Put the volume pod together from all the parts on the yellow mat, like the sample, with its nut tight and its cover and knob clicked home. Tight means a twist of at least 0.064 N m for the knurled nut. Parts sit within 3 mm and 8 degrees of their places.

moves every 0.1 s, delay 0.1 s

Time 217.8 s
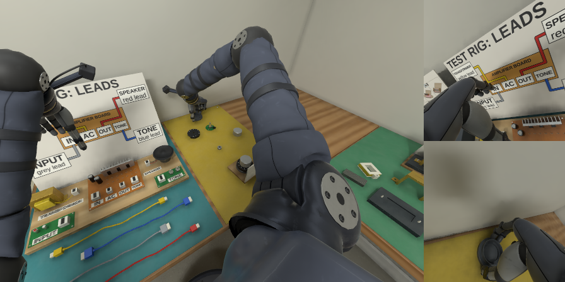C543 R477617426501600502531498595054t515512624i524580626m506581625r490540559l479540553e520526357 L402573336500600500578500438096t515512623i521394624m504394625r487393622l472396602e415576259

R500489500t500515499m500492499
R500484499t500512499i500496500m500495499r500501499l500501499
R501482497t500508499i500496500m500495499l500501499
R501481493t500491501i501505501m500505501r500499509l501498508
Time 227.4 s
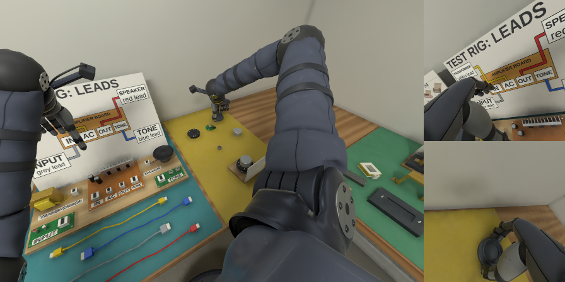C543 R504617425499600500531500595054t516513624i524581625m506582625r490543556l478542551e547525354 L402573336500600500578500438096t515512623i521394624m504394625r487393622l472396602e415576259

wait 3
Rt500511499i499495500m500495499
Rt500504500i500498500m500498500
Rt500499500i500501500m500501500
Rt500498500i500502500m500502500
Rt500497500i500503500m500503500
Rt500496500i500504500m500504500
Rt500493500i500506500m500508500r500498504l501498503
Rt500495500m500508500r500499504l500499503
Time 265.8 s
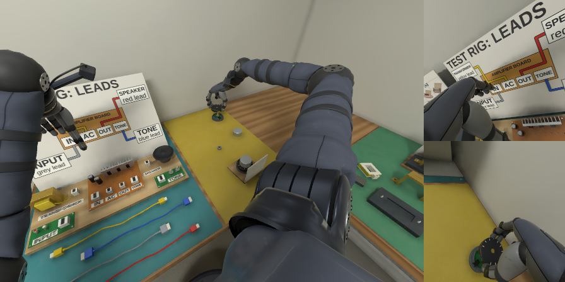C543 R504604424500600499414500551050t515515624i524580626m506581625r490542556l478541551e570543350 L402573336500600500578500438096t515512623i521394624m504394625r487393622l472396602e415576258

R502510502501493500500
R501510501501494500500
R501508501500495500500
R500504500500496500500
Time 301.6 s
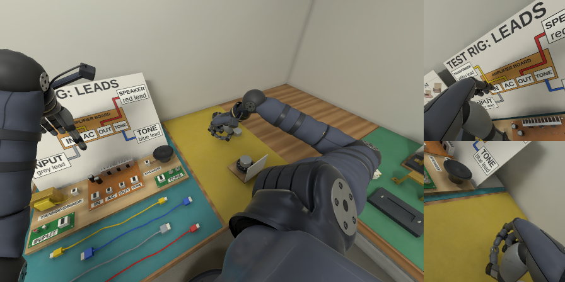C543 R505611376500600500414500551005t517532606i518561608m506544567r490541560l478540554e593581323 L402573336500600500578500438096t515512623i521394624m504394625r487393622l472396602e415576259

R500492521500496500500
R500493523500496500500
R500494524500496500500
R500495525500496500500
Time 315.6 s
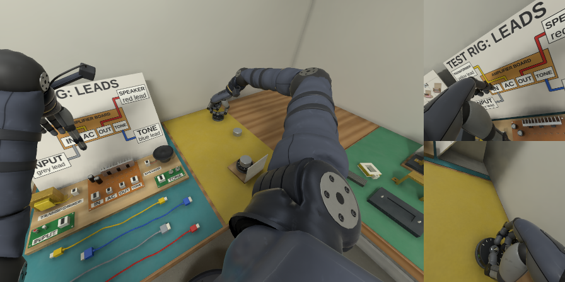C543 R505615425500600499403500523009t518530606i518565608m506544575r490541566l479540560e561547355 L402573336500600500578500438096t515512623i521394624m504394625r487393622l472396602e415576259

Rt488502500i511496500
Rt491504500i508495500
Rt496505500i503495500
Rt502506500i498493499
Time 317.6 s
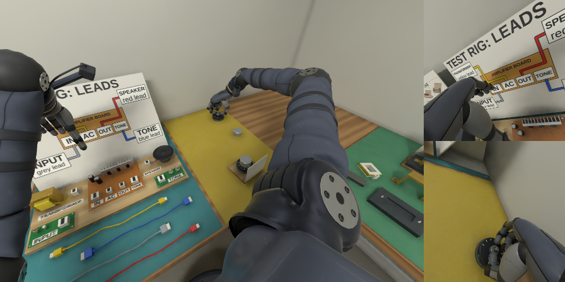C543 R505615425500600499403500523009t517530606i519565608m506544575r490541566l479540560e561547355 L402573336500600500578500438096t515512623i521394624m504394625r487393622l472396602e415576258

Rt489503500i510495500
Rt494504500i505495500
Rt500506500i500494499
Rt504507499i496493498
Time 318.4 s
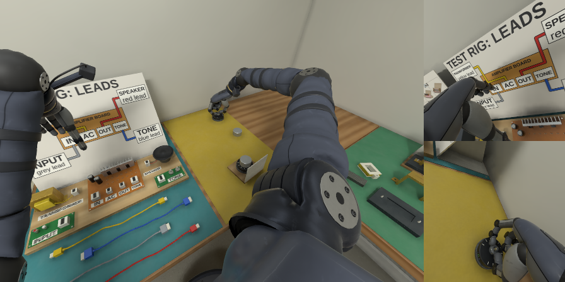C543 R505615425500600500403500523000t508536607i527556608m506544575r490541566l479540560e561547355 L402573336500600500578500438096t515512623i521394624m504394625r487393622l472396602e415576259

Rt507502498i496498498
Rt507503498i495498498
Rt507503498i495497498
Rt507503498i496496498
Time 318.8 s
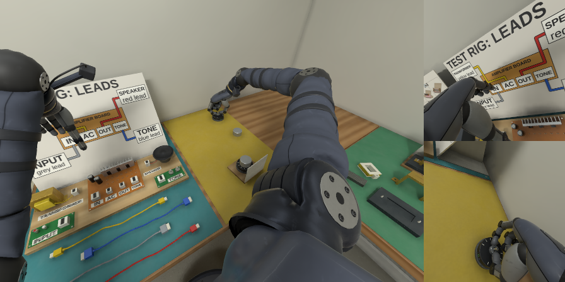C543 R505615425500600500403500523002t512534607i523559609m506544575r490541566l479540560e561547355 L402573336500600500578500438096t515512623i521394624m504394625r487393622l472396602e415576259

Ri497496498
Rt505504498
Rt503498499i499502499
Rt502497499i499505500
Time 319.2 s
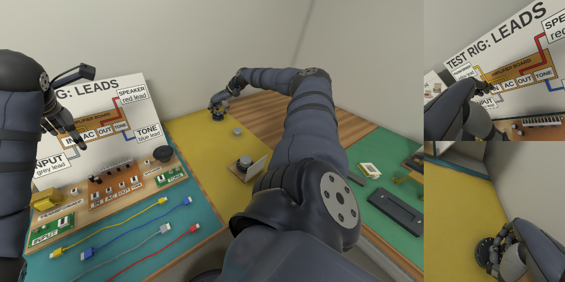C543 R505615425500600500403500523004t517533607i518560609m506544575r490541566l479540560e561547355 L402573336500600500578500438096t515512623i521394624m504394625r487393622l472396602e415576259

Rt500497499i501505500
Rt495499500i505502500
Rt490501500i509498500
Rt488502501i510496500
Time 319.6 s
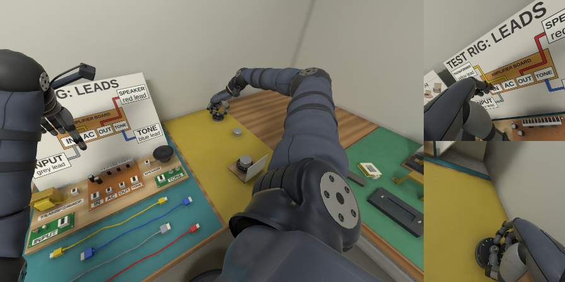C543 R505615425500600499403500523009t515530606i521565608m506544575r490541566l479540560e561547355 L402573336500600500578500438096t515512623i521394624m504394625r487393622l472396602e415576258

Rt492503500i507495500
Rt498505500i502495499
Rt503507499i498493499
Rt505507499i496493498
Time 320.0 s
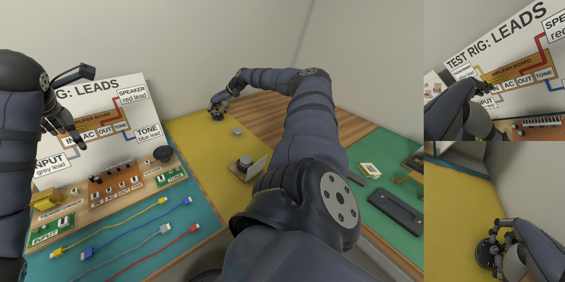C543 R505615425500600500403500523001t507535606i528558608m506544575r490541566l479540560e562547355 L402573336500600500578500438096t515512623i521394624m504394625r487393622l472396602e415576258

Rt505504499i496495499
hold
Rt505503498i496497498
Rt506503498i496498498
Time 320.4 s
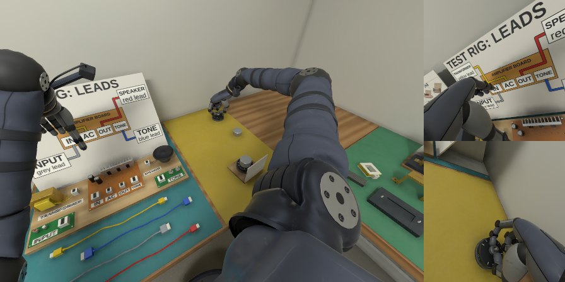C543 R505615425500600500403500523000t508536607i526557609m506544575r490541566l479540560e562547355 L402573336500600500578500438096t515512623i521394624m504394625r487393622l472396602e415576259

Rt507503498i496498498
Rt508503498i496497498
Rt508503497i496497497
Ri496496497
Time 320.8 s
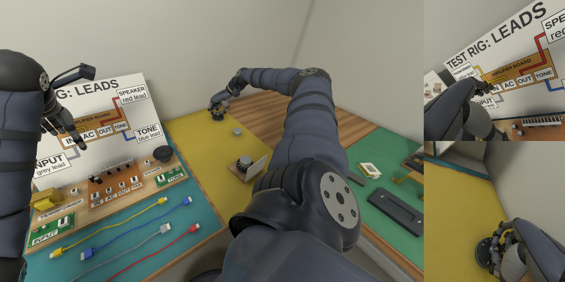C543 R505615425500600500403500523003t514534607i521560609m506544575r490541566l479540560e561547355 L402573336500600500578500438096t515512623i521394624m504394625r487393622l472396602e415576259

Rt505504498
Rt503498500i499501500
Rt502497500i499504500
Rt501497500
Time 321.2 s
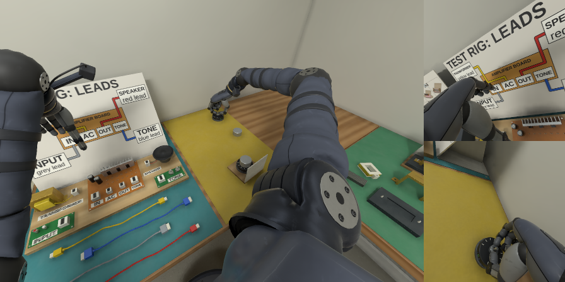C543 R505615425500600499403500523006t518532606i518562609m506544575r490541566l479540560e561547355 L402573336500600500578500438096t515512623i521394624m504394625r487393622l472396602e415576259

Rt497498500i503503500
Rt492500500i508500500
Rt489502500i511497500
Rt490503500i509496500
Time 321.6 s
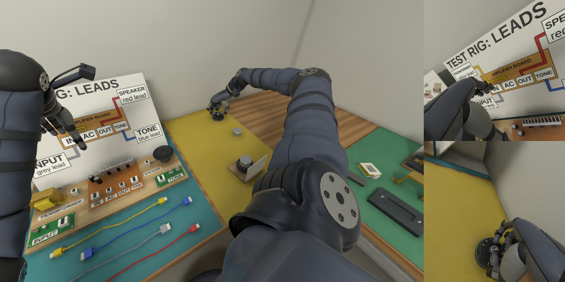C543 R505615425500600499403500523009t513530606i523564609m506544575r490541566l479540560e561547355 L402573336500600500578500438096t515512623i521394624m504394625r487393622l472396602e415576258

Rt495504499i504495499
Rt501506499i499494498
Rt505507499i496492498
Rt505505499i495494498
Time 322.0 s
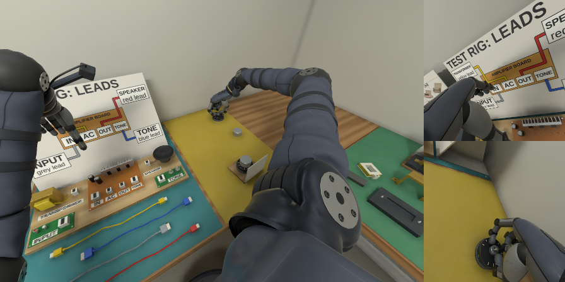C543 R505615425500600500403500523000t507536606i528558607m506544575r490541566l479540560e561547355 L402573336500600500578500438096t515512623i521394624m504394625r487393622l472396602e415576258

hold
Rt505503499
Rt506503498i497497498
Rt507503498i496498498
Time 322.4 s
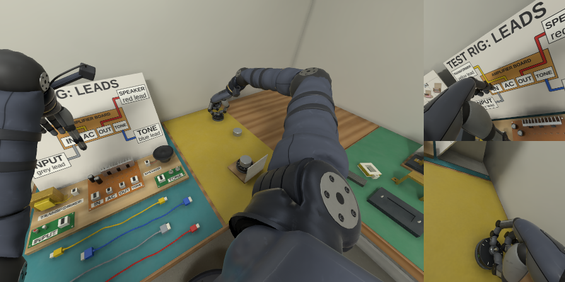C543 R505615425500600500403500523000t508535607i526557608m506544575r490541566l479540560e562547355 L402573336500600500578500438096t515512623i521394624m504394625r487393622l472396602e415576259

Rt507503498i495498498
Rt507503498i495497498
Rt507503498i496496498
Rt506504498
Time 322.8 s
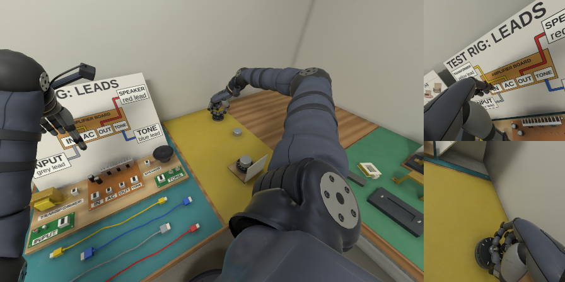C543 R505615425500600500403500523003t514534607i519560609m506544575r490541566l479540560e561547355 L402573336500600500578500438096t515512623i521394624m504394625r487393622l472396602e415576259

Rt504499500i499500500
Rt503498499i499503499
Rt502497499i499505499
Rt499497500i501504500
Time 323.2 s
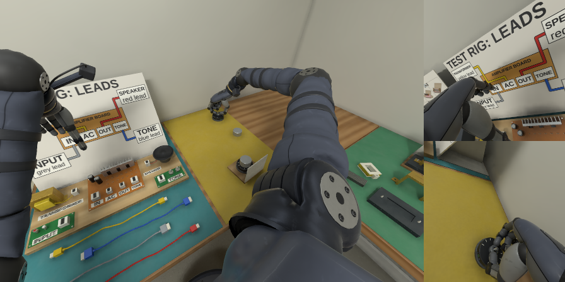C543 R505615425500600499403500523006t518532606i518562608m506544575r490541566l479540560e561547355 L402573336500600500578500438096t515512623i521394624m504394625r487393622l472396602e415576259

Rt494499500i506501500
Rt489501500i510498500
Rt488503500i510496500
Rt493504500i506495500
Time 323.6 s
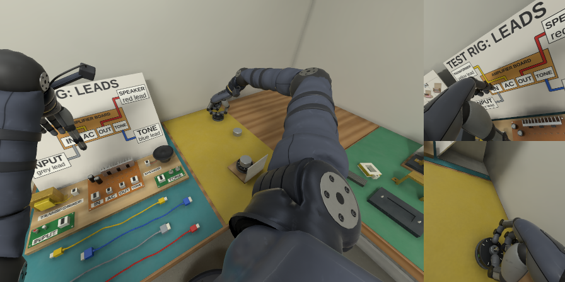C543 R505615425500600499403500523007t508531606i527563608m506544575r490541566l479540560e561547355 L402573336500600500578500438096t515512623i521394624m504394625r487393622l472396602e415576259

Rt499505500i501494500
Rt504507499i497493499
Rt505507499i495493498
Rt505504499
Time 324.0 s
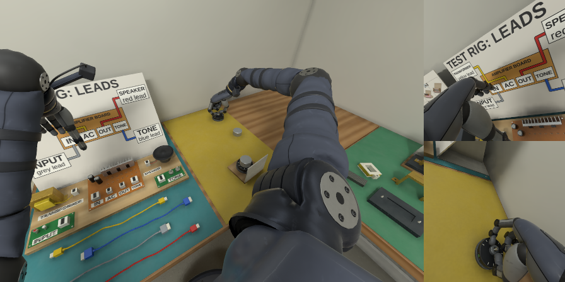C543 R505615425500600500403500523000t507536606i528556608m506544575r490541566l479540560e561547355 L402573336500600500578500438096t515512623i521394624m504394625r487393622l472396602e415576258

Ri497497498
Rt506502498i497497498
Rt506502498i496497498
Rt507503498i495498498
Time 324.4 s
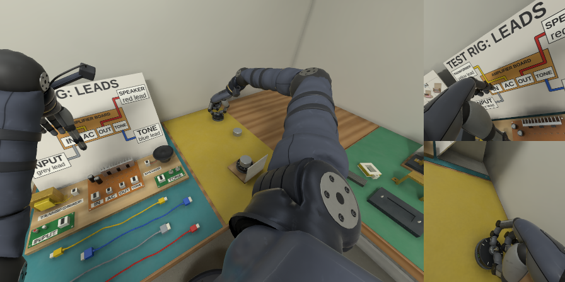C543 R505615425500600500403500523001t509535607i525557609m506544575r490541566l479540560e562547355 L402573336500600500578500438096t515512623i521394624m504394625r487393622l472396602e415576258

Rt507503498
Rt507503497i496496497
Rt506504497i497496497
Rt505504498
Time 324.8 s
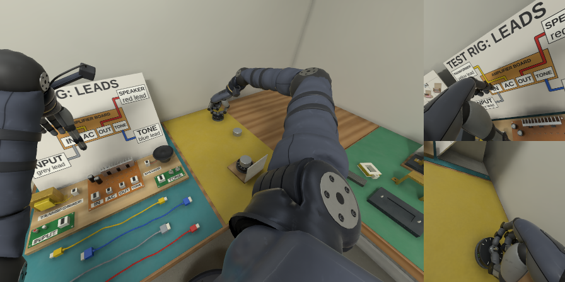C543 R505615425500600500403500523003t514534607i520560609m506544575r490541566l479540560e561547355 L402573336500600500578500438096t515512623i521394624m504394625r487393622l472396602e415576259

Rt503498500i499501500
Rt503497500i500504500
Rt501497500i500505500
Rt497498500i504503500
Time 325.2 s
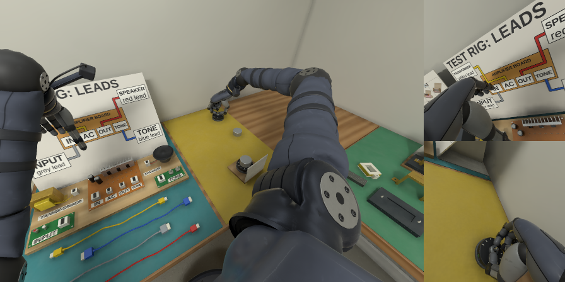C543 R505615425500600499403500523007t518531606i518563609m506544575r490541566l479540560e561547355 L402573336500600500578500438096t515512623i521394624m504394625r487393622l472396602e415576259

Rt491500500i508499500
R500500500t488502500i511496500
Rt490503500i507495500
Rt496504499i503495499
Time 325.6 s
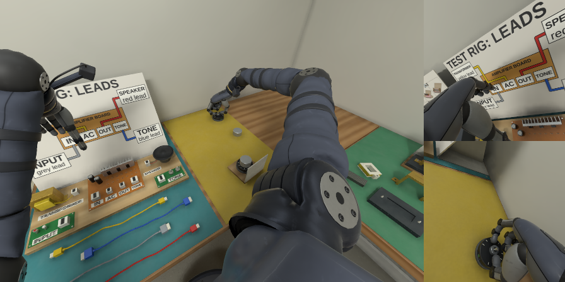C543 R505615425500600499403500523007t508531606i528562609m506544575r490541566l479540560e561547355 L402573336500600500578500438096t515512623i521394624m504394625r487393622l472396602e415576259

Rt502506499i498494498
Rt505507499i496493498
Rt505505499
Rt505503499i497497499
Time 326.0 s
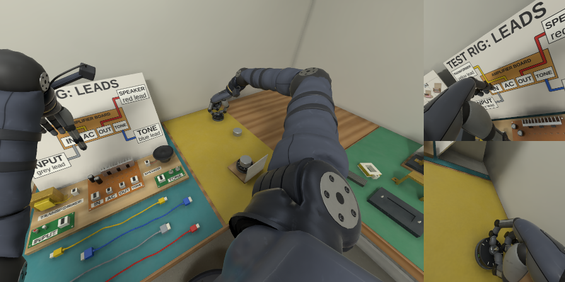C543 R505615425500600500403500523000t507536606i527556608m506544575r490541566l479540560e561547355 L402573336500600500578500438096t515512623i521394624m504394625r487393622l472396602e415576259

hold
Rt506503498i496498498
Rt507503498i496498498
Rt507503498i495498498
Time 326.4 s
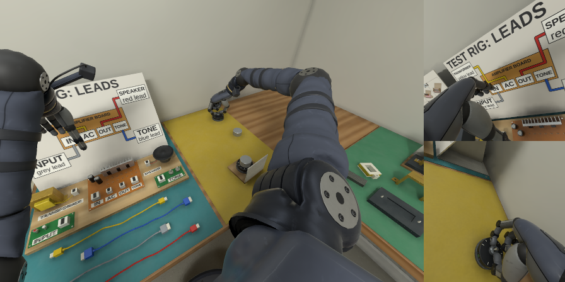C543 R505615425500600500403500523001t509535607i525558608m506544575r490541566l479540560e561547355 L402573336500600500578500438096t515512623i521394624m504394625r487393622l472396602e415576259

Rt508503498i496497498
Ri496496498
Rt506504498
Rt503498500i498500500
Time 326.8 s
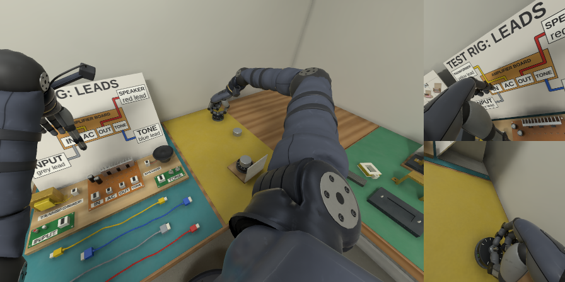C543 R505615426500600500403500523004t515533607i519560609m506544575r490541566l479540560e561547355 L402573336500600500578500438096t515512623i521394624m504394625r487393622l472396602e415576259

Rt503498499i499503499
Rt502497499i500505499
Rt498498500i502504500
Rt493499500i507501500
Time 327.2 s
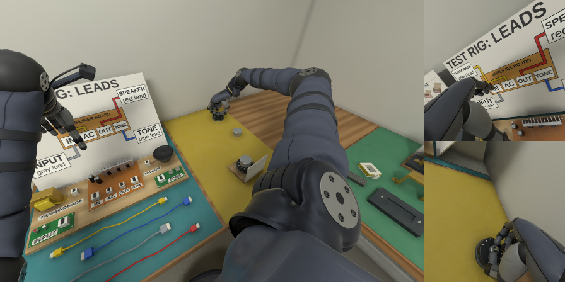C543 R505615425500600499403500523008t518531606i518564608m506544575r490541566l479540560e561547355 L402573336500600500578500438096t515512623i521394624m504394625r487393622l472396602e415576259

Rt489501500i510497500
Rt489503500i510496500
Rt494504500i505495500
Rt500506499i500494499
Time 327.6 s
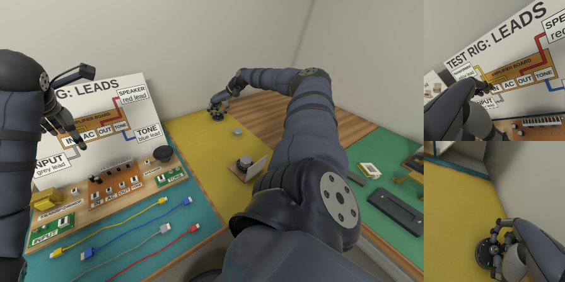C543 R505615425500600499403500523006t506532606i529562608m506544575r490541566l479540560e561547355 L402573336500600500578500438096t515512623i521394624m504394625r487393622l472396602e415576259

Rt504507499i496493498
Rt505507499i496493498
Rt505504499i497496499
Rt505503499i497497499
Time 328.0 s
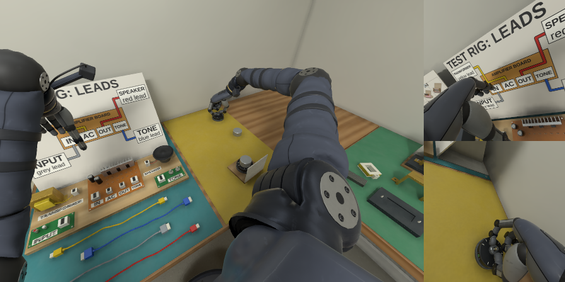C543 R505615425500600500403500523000t507536606i527556608m506544575r490541566l479540560e561547355 L402573336500600500578500438096t515512623i521394624m504394625r487393622l472396602e415576259

Rt506502498i496498498
Rt506502498i495498498
Rt507503498i495498498
Rt507503498i495497498
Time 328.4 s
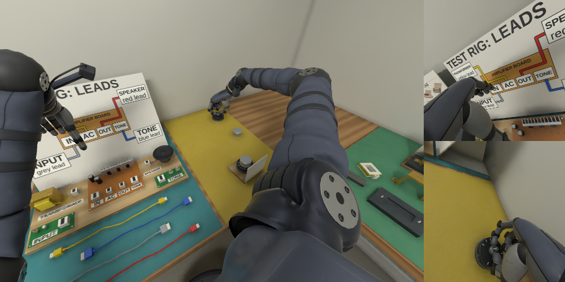C543 R505615425500600500403500523002t511535607i524559609m506544575r490541566l479540560e561547355 L402573336500600500578500438096t515512623i521394624m504394625r487393622l472396602e415576259

Rt507503498
Rt507503498i498495498
Ri499495498
Rt503498499i499502499
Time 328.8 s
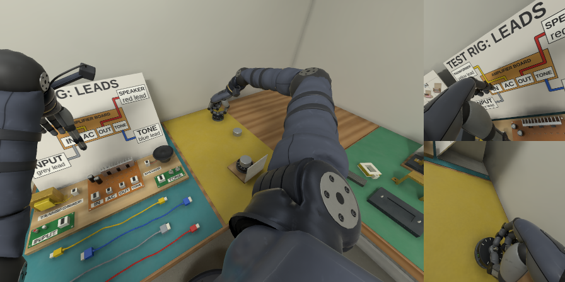C543 R505615426500600500403500523004t516533607i519560609m506544575r490541566l479540560e561547355 L402573336500600500578500438096t515512623i521394624m504394625r487393622l472396602e415576259

Rt502497499i499505499
Rt500497500i501505500
Rt495499500i505502500
Rt490501500i509498500
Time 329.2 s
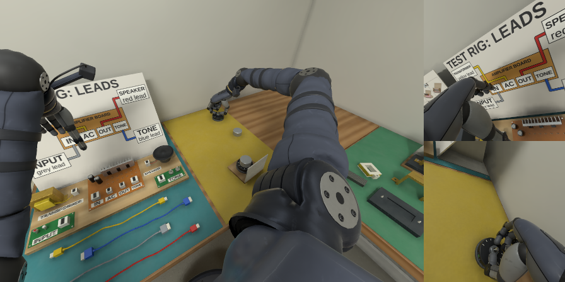C543 R505615425500600499403500523009t518530606i519565608m506544575r490541566l479540560e561547355 L402573336500600500578500438096t515512623i521394624m504394625r487393622l472396602e415576259

Rt488502500i510496500
Rt491503500i506495500
Rt498505500i502495500
Rt503507499i498493499
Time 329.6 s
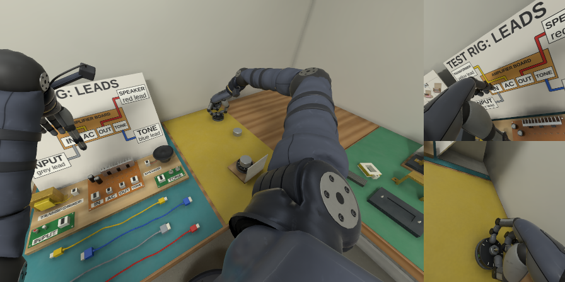C543 R505615425500600499403500523003t505533606i529560608m506544575r490541566l479540560e561547355 L402573336500600500578500438096t515512623i521394624m504394625r487393622l472396602e415576259

Rt505507499i496493498
Rt505504499
hold
Ri497497498
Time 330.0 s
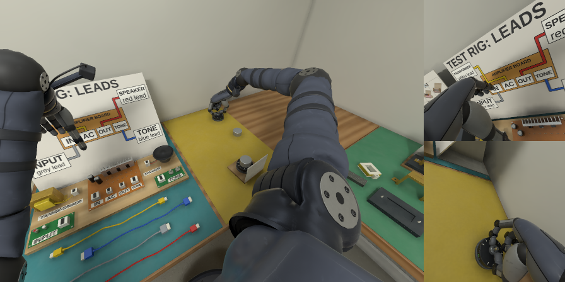C543 R505615425500600500403500523000t508536607i527556608m506544575r490541566l479540560e561547355 L402573336500600500578500438096t515512623i521394624m504394625r487393622l472396602e415576259

Rt505503498
Ri496497498
Rt506503498i496497498
Rt506503498
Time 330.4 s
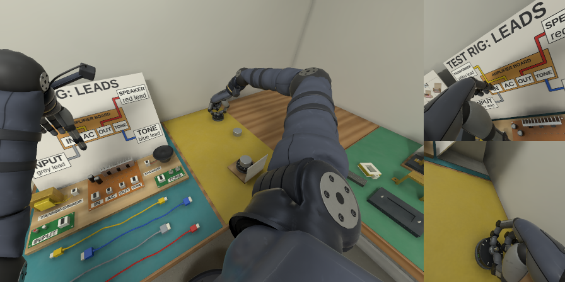C543 R505615425500600500403500523001t509535607i525558609m506544575r490541566l479540560e561547355 L402573336500600500578500438096t515512623i521394624m504394625r487393622l472396602e415576259

Ri497497498
hold
Rt501498499i500501499
Rt500497499i501504499
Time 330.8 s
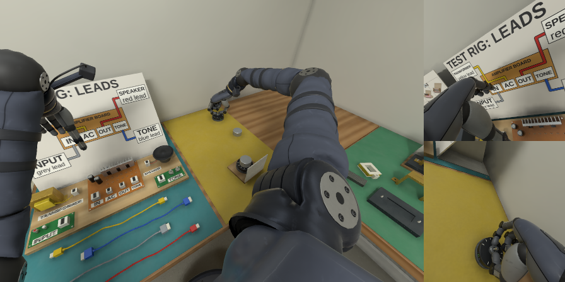C543 R505615425500600500403500523003t512534606i522560609m506544575r490541566l479540560e561547355 L402573336500600500578500438096t515512623i521394624m504394625r487393622l472396602e415576259

Rt499497500i502504500
Rt498498500i503503500
Rt495500501i504500500
Rt494501501i506497500
